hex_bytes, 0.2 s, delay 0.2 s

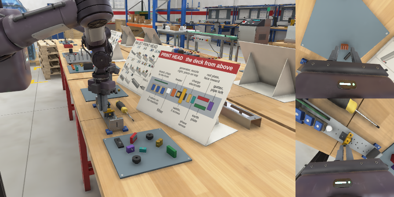R -188 374 921, 0 100 0, 86 0 -51, 8. L -231 384 1283, 0 100 0, 59 0 81, 38. Base. Camera 1329, 0 34 94, 100 0 0

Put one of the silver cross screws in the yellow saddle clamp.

7FC7FE807800800800FFF800800800800800800A73800800800
